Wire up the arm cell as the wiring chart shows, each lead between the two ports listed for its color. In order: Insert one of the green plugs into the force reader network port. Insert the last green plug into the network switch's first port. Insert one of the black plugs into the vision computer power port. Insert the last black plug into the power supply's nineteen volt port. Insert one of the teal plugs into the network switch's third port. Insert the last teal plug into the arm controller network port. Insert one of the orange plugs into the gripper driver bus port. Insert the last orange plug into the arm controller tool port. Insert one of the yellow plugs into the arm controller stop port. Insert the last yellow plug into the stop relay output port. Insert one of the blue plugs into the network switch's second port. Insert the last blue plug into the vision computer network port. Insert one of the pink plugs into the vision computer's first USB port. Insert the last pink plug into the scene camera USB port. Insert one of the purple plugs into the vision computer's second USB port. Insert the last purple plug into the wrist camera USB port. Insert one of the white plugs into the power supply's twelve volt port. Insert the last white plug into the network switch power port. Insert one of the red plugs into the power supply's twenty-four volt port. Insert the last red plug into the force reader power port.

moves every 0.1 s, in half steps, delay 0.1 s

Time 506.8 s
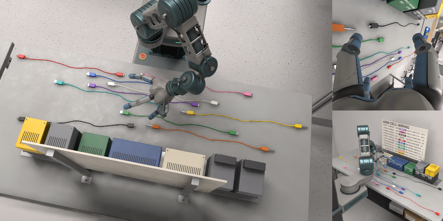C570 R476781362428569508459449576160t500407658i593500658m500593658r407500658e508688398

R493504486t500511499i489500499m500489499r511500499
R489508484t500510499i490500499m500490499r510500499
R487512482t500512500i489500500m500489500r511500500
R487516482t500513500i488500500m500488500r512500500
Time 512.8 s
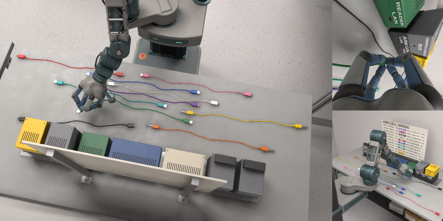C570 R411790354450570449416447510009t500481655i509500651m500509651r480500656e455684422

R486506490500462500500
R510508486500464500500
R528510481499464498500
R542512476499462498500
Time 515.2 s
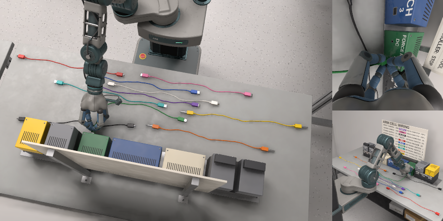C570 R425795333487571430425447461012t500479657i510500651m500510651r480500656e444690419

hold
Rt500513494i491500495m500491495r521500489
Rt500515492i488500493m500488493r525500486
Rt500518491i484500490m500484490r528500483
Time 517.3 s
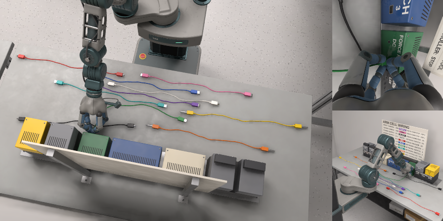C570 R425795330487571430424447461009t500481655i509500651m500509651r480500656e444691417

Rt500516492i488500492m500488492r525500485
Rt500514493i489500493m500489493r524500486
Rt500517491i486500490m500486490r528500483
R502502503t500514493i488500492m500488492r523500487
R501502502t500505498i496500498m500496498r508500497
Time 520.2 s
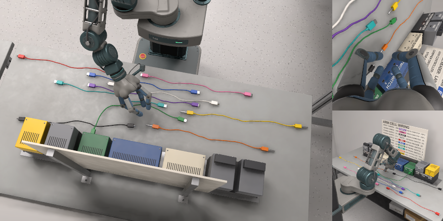C570 R480785351551570450488448415040t500471657i529500657m500530658r471500658e446687427

R574508498501464497500
R568512499501464497500
R565518499502464499500
R561524497500468500500
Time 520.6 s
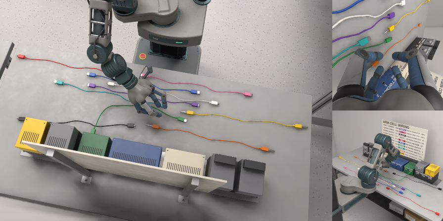C570 R496787351563570466511449415040t500471657i529500657m500530658r471500658e449691416

R555530496499472498500
R544534496502476499500e513536455
R533534494502484499500
R518520497500492500500
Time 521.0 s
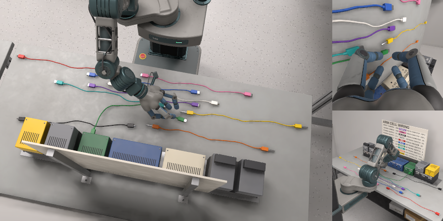C570 R507794350569570480527450418040t500471657i529500657m500530658r471500658e452698406

R506506498
hold
hold
R509504496
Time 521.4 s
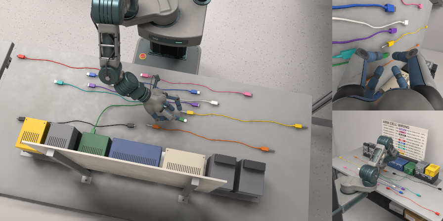C570 R508796350569570482529449419040t500471657i529500657m500530658r471500658e453699405

R520510494
R528516491
R529520490499502498500
R526522492
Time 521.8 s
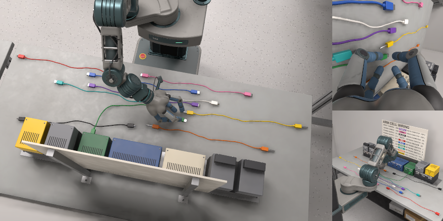C570 R513798348569569481529449419040t500471657i529500657m500530658r471500658e456701402

R520522494
R512518496
R506512498
R503506501
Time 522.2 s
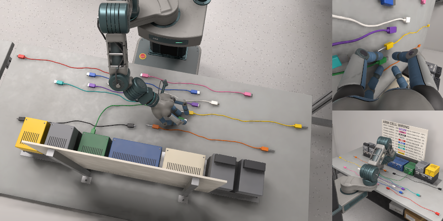C570 R516802347570569481528449419040t500471657i529500657m500530658r471500657e458703399

R500504500r499500500
R500504500
Rt500504501i495500500m500494500r504500500
hold
Rt500504501i495500500m500494500
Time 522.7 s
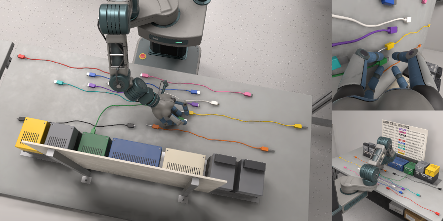C570 R517803347570569481528449419034t500474657i527500658m500527658r474500657e458703398

Rt500504500i495500500m500495500r504500501
Rt500501499i499500499m500498499r501500500
Rt500509496i488500495m500487494r512500495
Rt500515492i479500488m500478488r522500488
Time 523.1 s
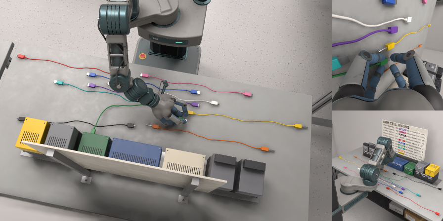C570 R517803347570569481528449419025t500477657i523500657m500522657r477500658e458703398

Rt500517491i476500486m500476486r525500485
Rt500512494i487500493m500488493r521500489
Rt500507497i498500499m500499499r513500493
Rm500498499
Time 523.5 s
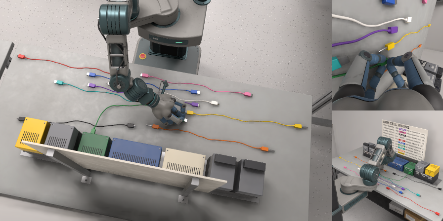C570 R517803347570569481528449419009t500480656i511500651m500509651r479500656e458703398

Rm500498499
hold
R500492500500504500500t500509496i495500497m500495497r516500492
R500478500500508500500
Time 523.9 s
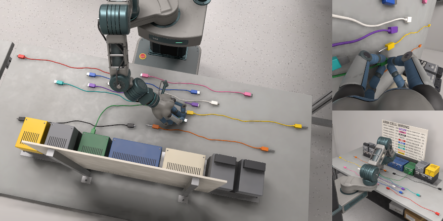C570 R517803347570569480528449419011t500480656i512500652m500510652r479500656e458703399

R496466501498516501500
R492460498498524501500
R486458497500530500500
R482462495500532500500
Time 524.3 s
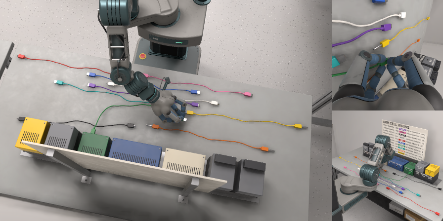C570 R515795347566569470516448416011t500480656i511500651m500510651r479500656e459695407

R478472493500534500500t500511494i491500495m500492495r520500489
R474480494500536500500t500514493i487500493m500488493r524500487
R471486493501538502500t500516491i484500490m500485490r528500483
R467490491499538503500t500518490i482500487m500482487r531500480
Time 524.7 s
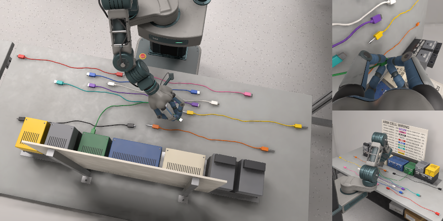C570 R510790345556569454493449414009t500480655i510500651m500509651r479500656e460688416

R464494491499536503500t500521488i479500485m500479485r534500477
R462496490500536500500t500521488i477500484m500478484r535500476
R459498490500538500500i478500484
R457500491499538503500
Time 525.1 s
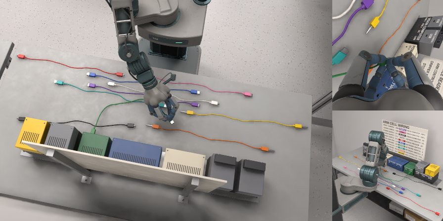C570 R501789342541569441470449420008t500481655i510500651m500508650r480500656e463685421

R459502490499536503500e514494517
R460506488499536503500
R460510488501538502500
R466512487501538502500
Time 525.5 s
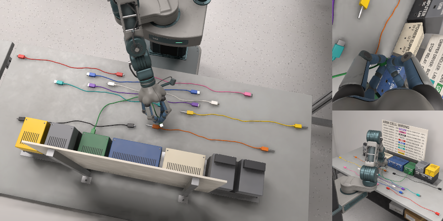C570 R492789340522570432450448431008t500481655i510500651m500508650r480500656e466684423

R467512484499538503500
R469514480499538503500
R472516473498536501500
R477514467498532501500
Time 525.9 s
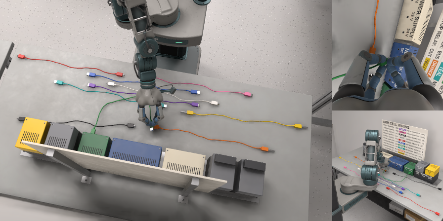C570 R484792336502570429433448447008t500481655i510500651m500508650r480500656e473686418

R481514465501528502500
R487512460501522502500
R493508469501514502500t500519489i480500486m500482486r532500478
R495504486500508500500t500520489i479500485m500480485r534500477
